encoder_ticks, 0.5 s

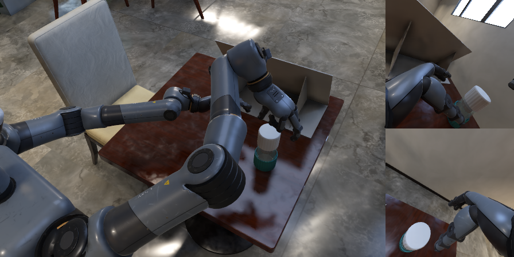R joints 111 63 -105 83 89 -106 127, 638 -342 1005, 0 0 -100, -6 -100 0, 93, tips 18 -8 124, 29 101 125, 6 102 125, -13 41 66. L joints 57 20 -51 74 69 -19 67, 693 -176 890, -11 -96 -26, -99 11 0, 95, tips 17 10 123, 29 -101 125, 6 -103 124, -13 -40 66. Torso joints 505. Camera 50 -562 1692, 49 44 -75, 61 -79 -7
3314,2759,855,2993,3063,847,3494,93,18,-8,124,29,101,125,6,102,125,-13,41,66,2698,2273,1466,2894,2836,1833,2814,95,17,10,123,29,-101,125,6,-103,124,-13,-40,66,505

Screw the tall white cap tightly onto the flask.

3332,2821,859,3055,3038,860,3438,93,17,-8,124,28,102,125,6,102,125,-13,41,66,2698,2272,1466,2894,2833,1833,2816,95,16,10,123,29,-103,125,6,-103,124,-13,-41,66,505
